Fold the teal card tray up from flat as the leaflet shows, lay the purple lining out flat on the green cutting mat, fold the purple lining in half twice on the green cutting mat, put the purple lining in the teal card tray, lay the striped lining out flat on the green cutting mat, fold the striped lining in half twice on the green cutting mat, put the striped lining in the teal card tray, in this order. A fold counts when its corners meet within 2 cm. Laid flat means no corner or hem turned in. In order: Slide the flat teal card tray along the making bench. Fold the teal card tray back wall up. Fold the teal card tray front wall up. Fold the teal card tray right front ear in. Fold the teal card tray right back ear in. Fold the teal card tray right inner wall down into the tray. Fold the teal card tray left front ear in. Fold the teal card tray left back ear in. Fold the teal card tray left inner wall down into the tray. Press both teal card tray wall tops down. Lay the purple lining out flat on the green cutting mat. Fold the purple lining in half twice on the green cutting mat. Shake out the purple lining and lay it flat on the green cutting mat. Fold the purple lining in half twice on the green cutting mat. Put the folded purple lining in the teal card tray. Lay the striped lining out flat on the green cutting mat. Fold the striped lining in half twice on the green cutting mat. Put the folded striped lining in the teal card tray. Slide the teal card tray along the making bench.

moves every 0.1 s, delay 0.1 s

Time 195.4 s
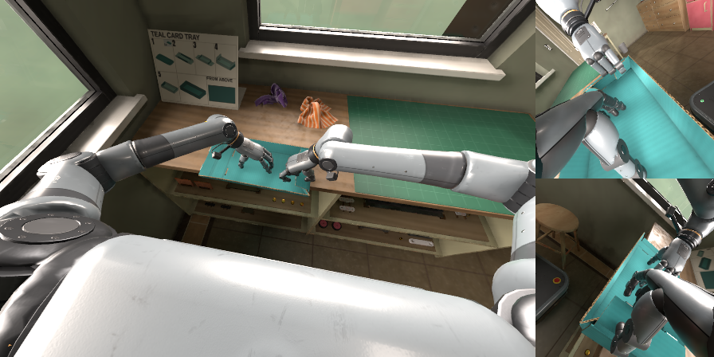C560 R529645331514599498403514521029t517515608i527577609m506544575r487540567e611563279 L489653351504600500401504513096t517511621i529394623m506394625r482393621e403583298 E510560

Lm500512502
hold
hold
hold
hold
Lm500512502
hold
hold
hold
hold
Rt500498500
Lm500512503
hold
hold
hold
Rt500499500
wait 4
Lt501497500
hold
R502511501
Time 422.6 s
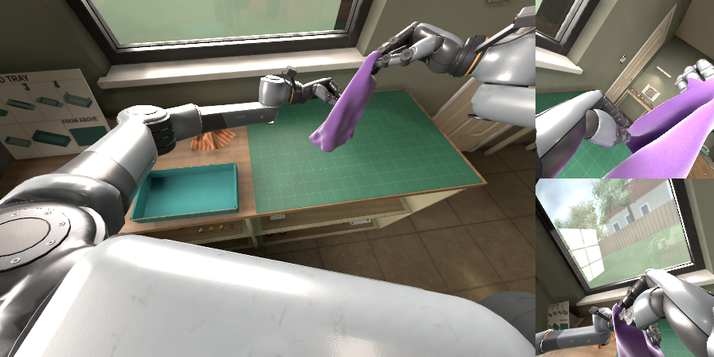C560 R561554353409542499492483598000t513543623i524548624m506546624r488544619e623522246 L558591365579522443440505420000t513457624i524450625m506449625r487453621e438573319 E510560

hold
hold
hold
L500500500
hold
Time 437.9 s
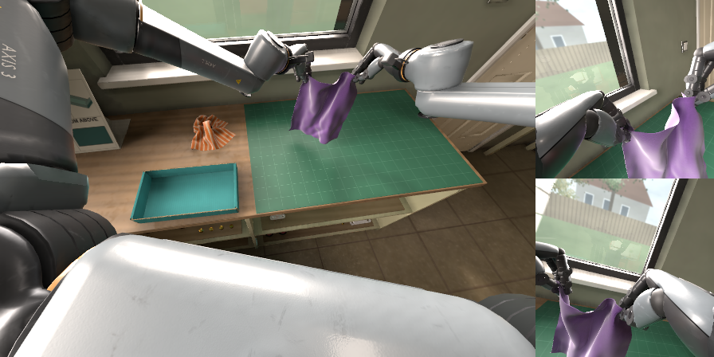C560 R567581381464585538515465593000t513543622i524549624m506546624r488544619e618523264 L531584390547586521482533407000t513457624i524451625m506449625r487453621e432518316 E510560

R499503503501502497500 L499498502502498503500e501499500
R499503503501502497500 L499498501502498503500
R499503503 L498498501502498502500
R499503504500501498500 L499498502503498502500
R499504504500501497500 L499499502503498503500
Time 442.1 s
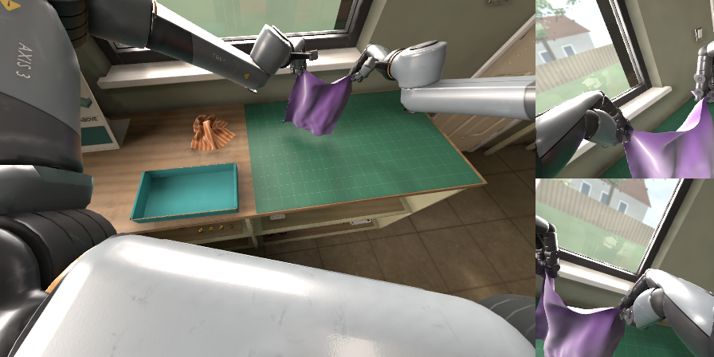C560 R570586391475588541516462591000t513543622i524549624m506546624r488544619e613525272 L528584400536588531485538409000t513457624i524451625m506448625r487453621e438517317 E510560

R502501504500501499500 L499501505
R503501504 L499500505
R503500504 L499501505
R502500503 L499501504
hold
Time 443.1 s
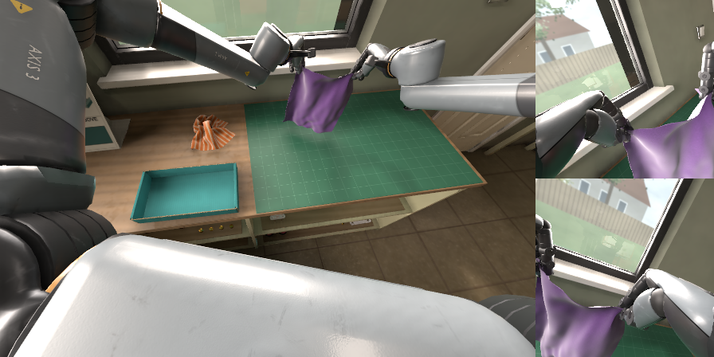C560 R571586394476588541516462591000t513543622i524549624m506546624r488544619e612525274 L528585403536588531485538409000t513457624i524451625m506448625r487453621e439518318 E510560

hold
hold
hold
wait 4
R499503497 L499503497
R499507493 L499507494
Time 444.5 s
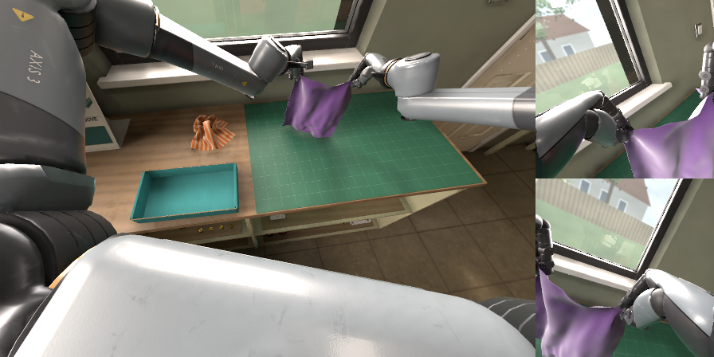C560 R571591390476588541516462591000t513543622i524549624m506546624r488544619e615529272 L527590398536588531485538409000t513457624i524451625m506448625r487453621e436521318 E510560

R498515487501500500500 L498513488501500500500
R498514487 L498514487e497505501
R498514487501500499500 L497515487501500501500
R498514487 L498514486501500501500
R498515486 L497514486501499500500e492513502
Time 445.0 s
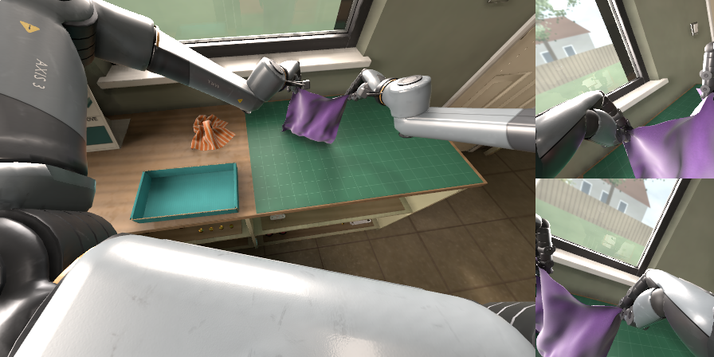C560 R570599383477587543516460590000t513543622i524549624m506546624r488544619e619534268 L525597392535588533485540410000t513457624i524451625m506448625r487453621e433524319 E510560

R497514486501500500500 L497514486501499500500
R497514486 L498514486e493515502
R498514486501500499500 L499514486502500501500
R498513486501500499500 L498515485
R498514486501500499500 L498514485501500500500
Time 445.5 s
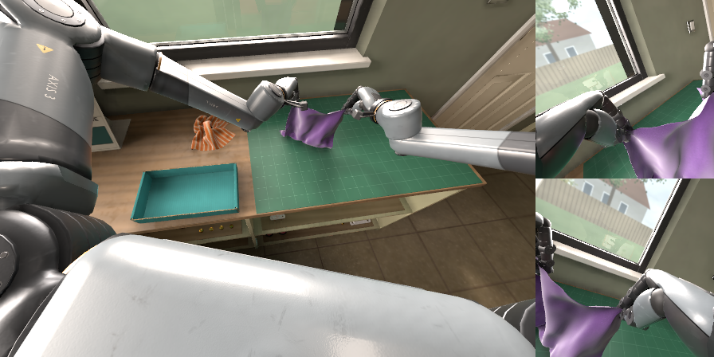C560 R569607376478587545516458589000t513543622i524549624m506546624r488544619e621540265 L524606384534587535486542410000t513457624i524451625m506448625r487453621e429532320 E510560

R498514486 L498514486501500500500e499507501
R497514486501500500500 L497514486
R497514486501501500500 L497514485501500500500
R498514486501501499500 L497514486
R497514486501500499500e502504497 L498514487502500501500
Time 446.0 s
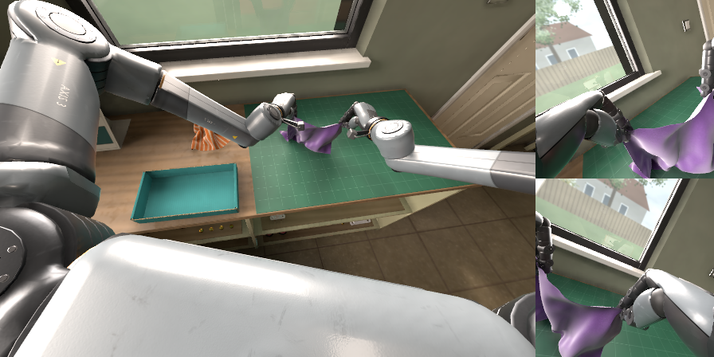C560 R567615368479586547516456588000t513543622i524549624m506546624r488544619e623544262 L523613376534586537486544411000t513457624i524451625m506448625r487453621e428537320 E510560

R497514486501500499500 L498515486e496518500
R498514486 L498514485501499500500
R498515486501500499500 L497514486501499500500
R498513487502500499500 L498513487502500500500
R498515486e501506499 L498515487
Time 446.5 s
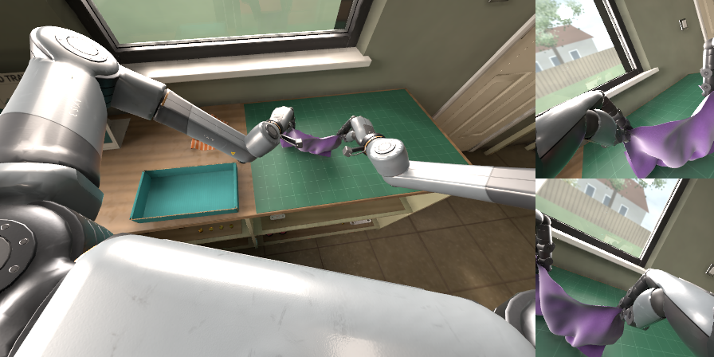C560 R566621361481585549515454587000t513543622i524549624m506546624r488544619e624547259 L522620369533586540486546412000t513457624i524451625m506448625r487453621e427543320 E510560

R497515486501500500500 L498515487502500500500
R497515487502500500500 L497515486
R498515486 L497515486502500500500
R498514486501500499500 L498514486
R498514486501500499500 L498514487501500501500e496519497
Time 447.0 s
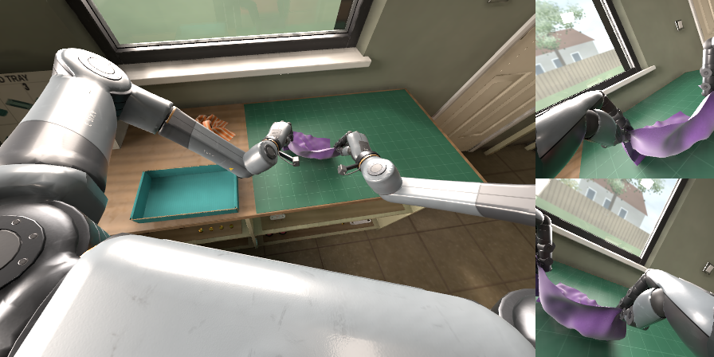C560 R565630353481584551515451586000t513543622i524548624m506546624r488544619e625552258 L520628362533584542486549414000t513457624i524451624m506448625r487453621e427550320 E510560

R498514487502500499500 L497514487502499501500
R497515487 L497515486502499500500
R497515486501501500500 L498514486
R498513486502501500500 L498513486502500500500
R498513486502500499500e499507500 L497514486502500500500
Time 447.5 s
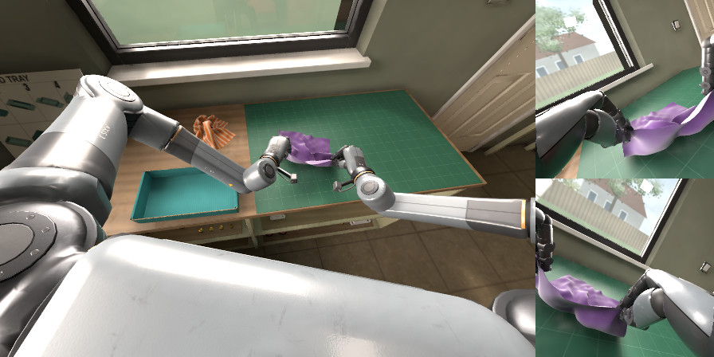C560 R564638346483583553515449584000t513543622i524548624m506546624r488544619e625557257 L519636354533583545486551415000t513457624i524451624m506448625r487453621e426560319 E510560

R498514486 L497513486502500500500
R498513487502500500500 L497513486502500500500e496520494
R498512487502500500500 L498512487502500499500
R498511488502500499500 L498510488502500499500
R498509489 L498509489502500500500
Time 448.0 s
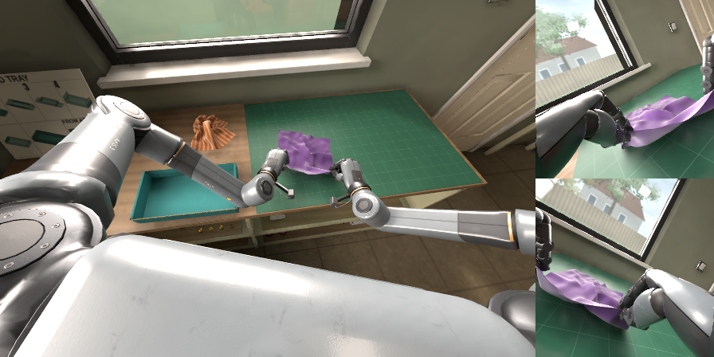C560 R563645338484581557515445582000t513543622i524548624m506546624r488544619e624562256 L518643346533581548487555417000t513457624i524451624m506448625r487453621e426569317 E510560

R498509490501500500500 L498509491
R498507492 L499507492501500500500
L499504495
R500501499
hold
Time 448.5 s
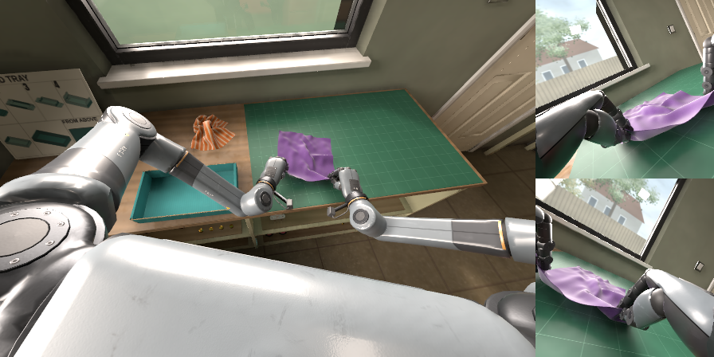C560 R562649334484580558514444582000t513543622i524548624m506546624r488544619e624565255 L517647342533580550487556418000t513457624i524451624m506448625r487453621e426573316 E510560

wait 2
Rm500493496 Lt508470486m500510495
Rt506514494i499494497m500502499r499507501 Lt506482492i499507497m500502498r499493501
Rt503492500i501511501m500512501r498520503 Lt504504499i501488502m500490501r499485501
Rt501479501i502520501m500521500r498527502 Lt502517500i502479501m500481500r498474502
Rt501476502i502524500m500520501r498522501 Lt505521500i502479500m500483500r498483500
Rt502480501m500512499r499511499 Lt502521500i501485499m500487499r499492499
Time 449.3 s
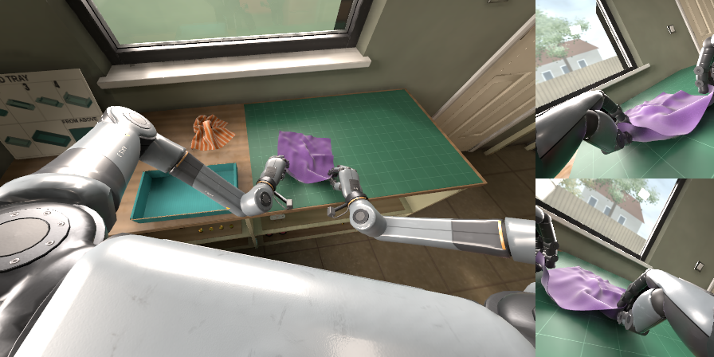C560 R562649334484580558514444582012t515532623i525562625m506561624r486566622e624565255 L517647343533580550487556418013t515465623i525437626m506435625r486433623e426573316 E510560

Rt502492500i501508499m500509500r500504499 Lt501511500r500496498
Rt502498500i500502500 Lt500504500
Rr500501500
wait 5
R500499499
R500497497 L499497498499500500500
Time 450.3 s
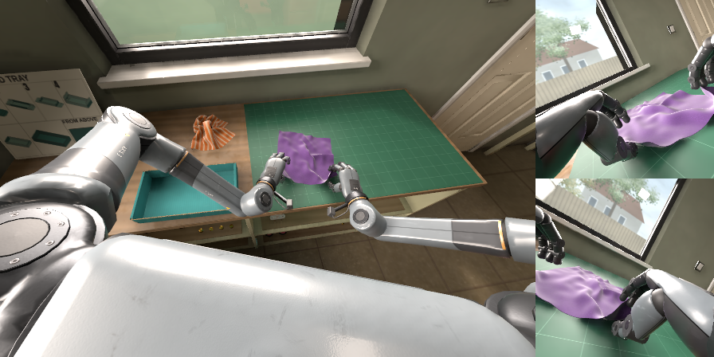C560 R562649334484580558514444582037t517520624i526574625m506573624r485573621e624565255 L517647342533580550487556418037t517480623i526427625m506426624r485426621e426573316 E510560

R501494495499500500500e502492499 L498494496498500500500
R501491494497500500500 L497491495497500501500
R500489494495501499500 L497489494497499503500
R501487494494502498500 L497487494496498504500
R501486493494502498500 L497486494495498504500e496486503
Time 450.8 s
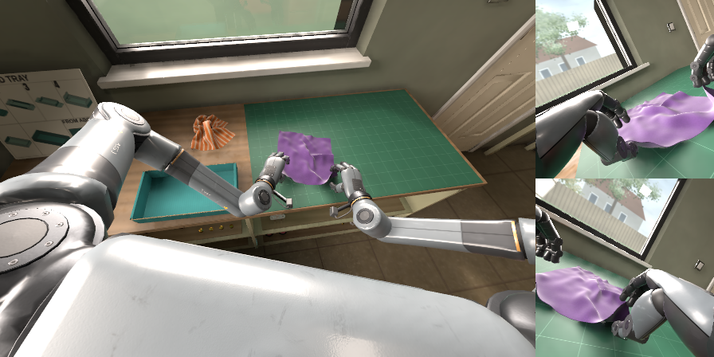C560 R562645332485582555515447584037t517520624i526574625m506573624r485573621e625561254 L516644340531583547486553416037t517480623i526427625m506426624r485426621e424570316 E510560

R501485493494501498500 L496484494495498504500
R502484493494501498500 L496484494495498504500
R502484494494502498500 L496484495494499504500
R502484496494502498500 L496484497494499504500
R503483498493501498500 L497484499494499504500e497483502
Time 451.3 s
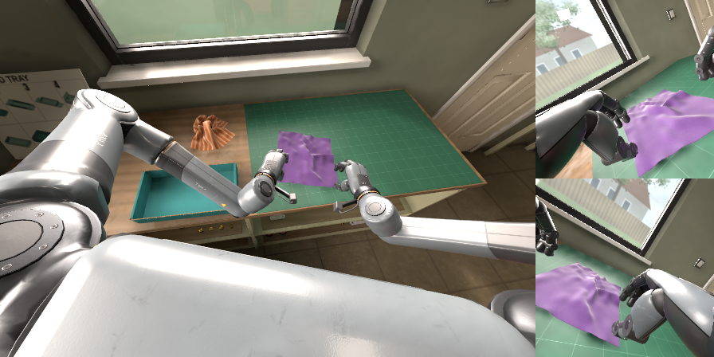C560 R563637328489589545516457589037t517520624i526574625m506573624r485573621e627553249 L513636337523589539485543411037t517480623i526427625m506426624r485426621e421563317 E510560

R504484499493501498500 L496485500495499504500
R504485499494501498500 L496485500495499504500
R503485499494501498500 L496485501494498504500
R503486501494501498500 L497486502495499504500
R503488501495501498500 L497488502496499503500
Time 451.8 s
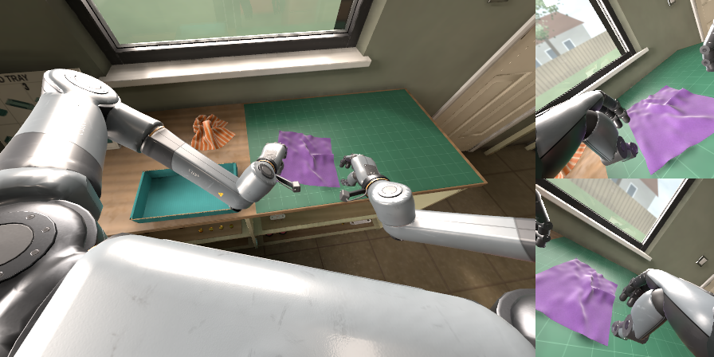C560 R565628327494594534516468593037t517520624i526574625m506573624r485573621e628544245 L511627337516594530485532406037t517480623i526427625m506426624r485426621e418554317 E510560

R503490500496501498500 L497490501497499503500
R503492500e499491499 L498491501498500502500
R501495499499500500500 L499495500499500501500
hold
L500500500
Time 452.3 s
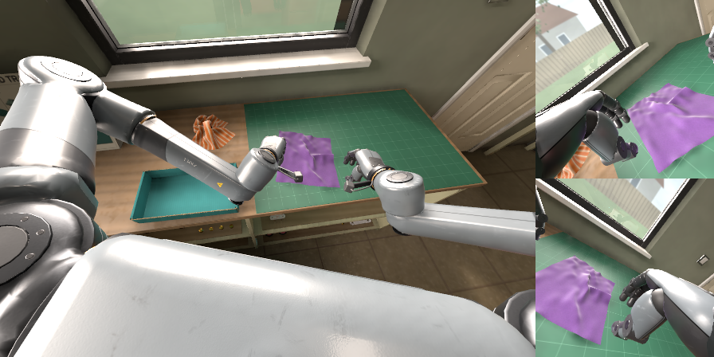C560 R567624326496596528517473595037t517520624i526574625m506573624r485573621e628540243 L510622337512596525484526405037t517480623i526427625m506426624r485426621e417550317 E510560

hold
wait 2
R500501506499500500500t500496500i500504500m500505500r500505500 L501500505499500500500t500504500i500495500m500496500r500495500
R500502512 L502501511e502495501
R500503516498500499500 L502501516498499501500
R500503518497499499500t500498500m500501500 L502502518498499501500i500499500r500499500
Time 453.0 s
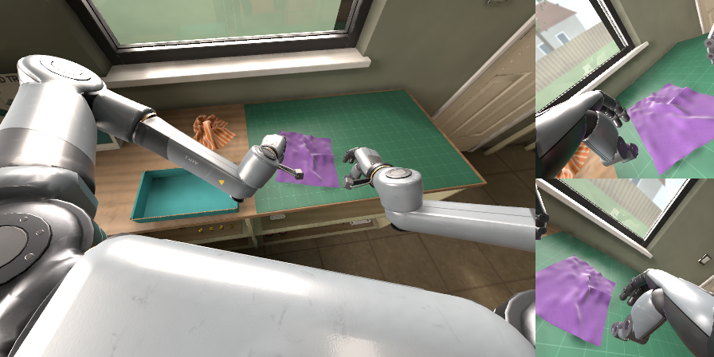C560 R567625330496596527517474595044t517517624i526577625m506578624r485577621e628541248 L510623340511597524485525404044t517483623i526423625m506423624r485422621e418549317 E510560

R500503519496499499500 L503502519497499501500
R500502521496500500500 L503501520497499501500
R499502523496500500500 L503501522497499502500
R499503524496499499500 L503501524496499502500e507492504
R500504524496499499500 L503501525496499501500
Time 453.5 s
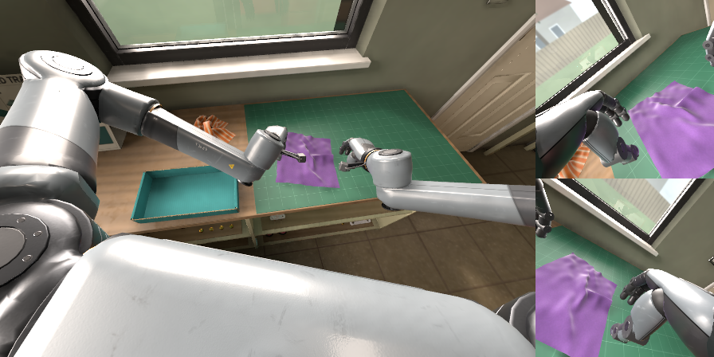C560 R567627340496598520516481597045t517516624i526577625m506578624r485578621e626541255 L512624350508598519486520403045t517484623i526422625m506422624r485422621e420548318 E510560

R500504524496500499500 L503501525497499501500
R500504524497500499500 L503502524497499502500
R500505524497499499500 L502502524497499502500
R500506524496499500500e489498521 L503503524497499501500e510497503
R499508523496499500500 L504504524497499501500
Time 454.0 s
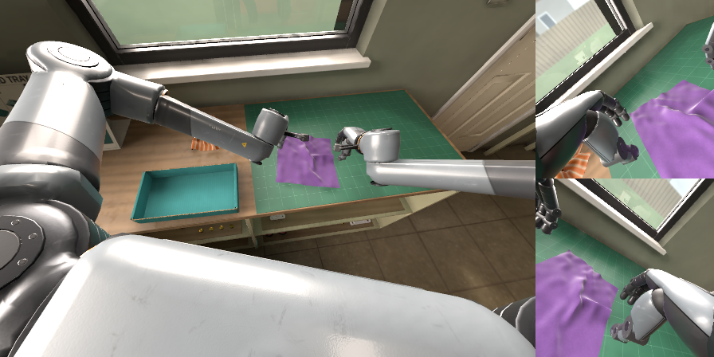C560 R567630354498599511514489598045t517516624i526577625m506578624r485578621e620542268 L513626364504599511487512402045t517484623i526422625m506422624r485422621e425546320 E510560

R499510522496499499500 L503506523497499502500
R499512521495499499500 L503508521497499501500
R499512521496499499500 L504509521497499501500
R499514520496500499500 L504511521498499501500
R498515519496499500500 L505512521498499501500e517505504
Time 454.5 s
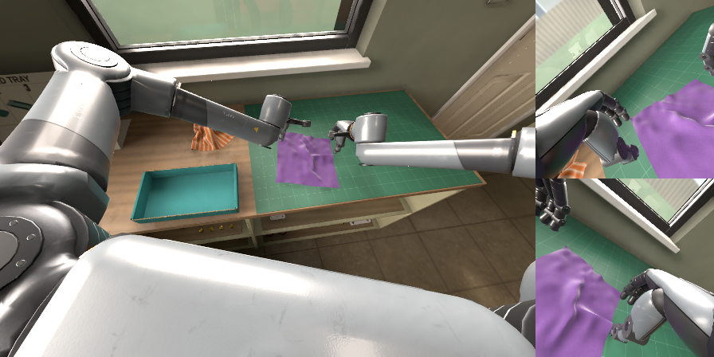C560 R566636365499600503512497599045t517516624i526578625m506578624r485578621e612544279 L515630376502600505489505401045t517484623i526422625m506422624r485422621e432549322 E510560

R499515519496499500500e482502520 L504512521498499501500
R499514518496499499500 L505510520498499501500
R499513517496499499500 L504510519498499501500
R500516512 L503512516497500501500
R500513511499500500500 L503508515498500501500
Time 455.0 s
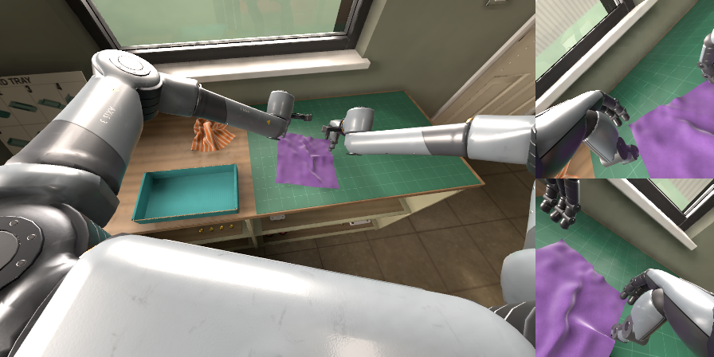C560 R566645374499600495510505599045t517516624i526578625m506578624r485578621e604547288 L517637386500600501490501400045t517484623i526422625m506422624r485422621e441552324 E510560

R501512508 L503507512499499501500
R500510505 L503505509
R499506502 L501503505
hold
L500500500500500500500
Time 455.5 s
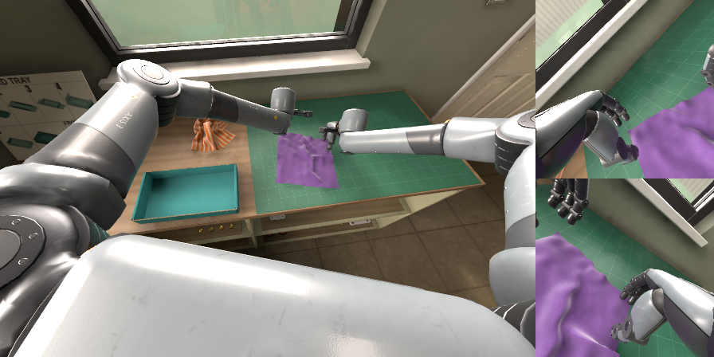C560 R566651378499600493510507599045t517516624i526578625m506578624r485578621e600551290 L519640392498600498491498400045t517484623i526422625m506422624r485422621e446555324 E510560

hold
hold
hold
R500501500
R500502500
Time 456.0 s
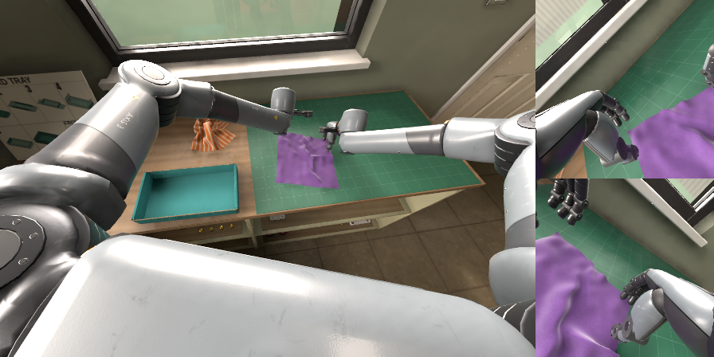C560 R566651378499600494510506599045t517516624i526578625m506578624r485578621e600551290 L519641392498600498491498400045t517484623i526422625m506422624r485422621e447555324 E510560

R500503500
R500503500
R500503500
R500503500
R500504500
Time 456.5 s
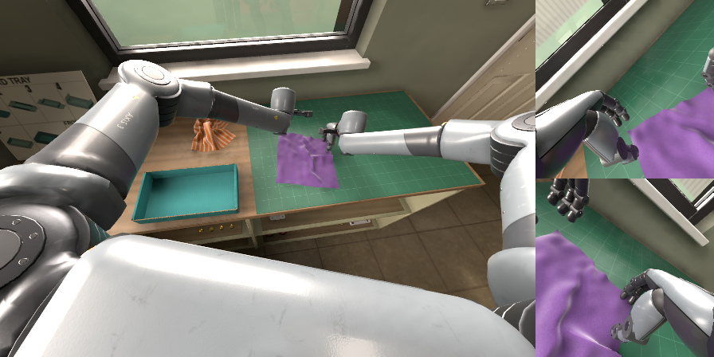C560 R566652378499600494510506599045t517516624i526578625m506578624r485578621e600552291 L519641392498600498491498400045t517484623i526422625m506422624r485422621e447555324 E510560

R500504500
R500503500
R500503500
R500504499
R500500500i500501500
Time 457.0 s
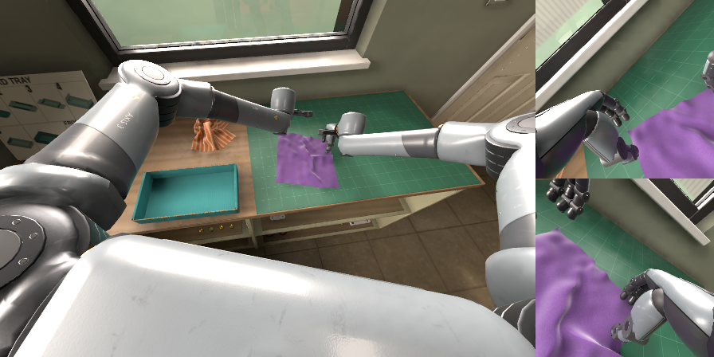C560 R566654378499600494510506599045t517516624i526577625m506578624r485578621e600554291 L519640392498600498491498400045t517484623i526422625m506422624r485422621e447555324 E510560

hold
R500500500i500501500
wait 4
R500501500
hold
R501501500
R502501501
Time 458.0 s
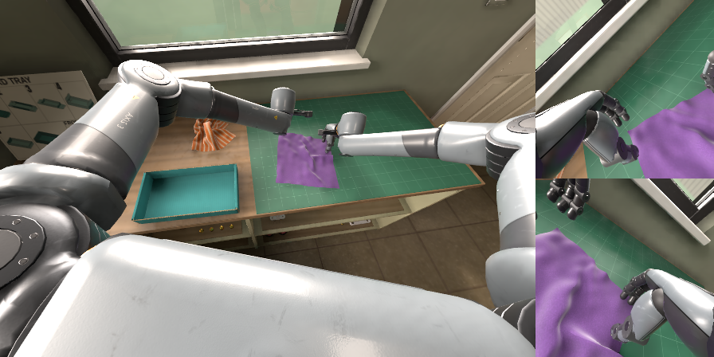C560 R566654378499600494510506599045t517516624i526578624m506578624r485578621e600554291 L519640392498600498491498400045t517484623i526422625m506422624r485422621e447555324 E510560

R503501503
R504502504
R505502505i500501501
R505501505
R505502506
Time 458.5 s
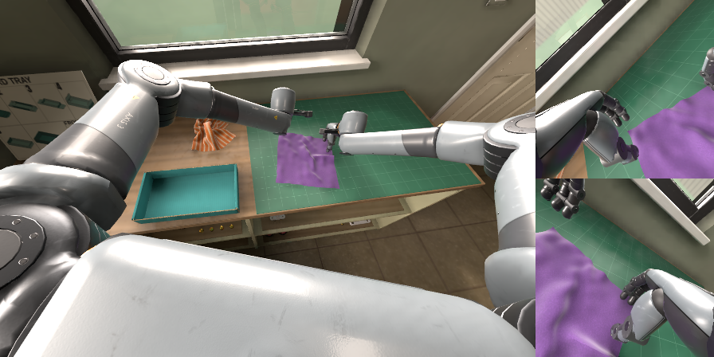C560 R567654380499600494510506599045t517516624i526577625m506578624r485578621e599554291 L519640392498600498491498400045t517484623i526422625m506422624r485422621e447555324 E510560

R505502506
R505502505i500502500
R505502504
R503502503i500503500
hold
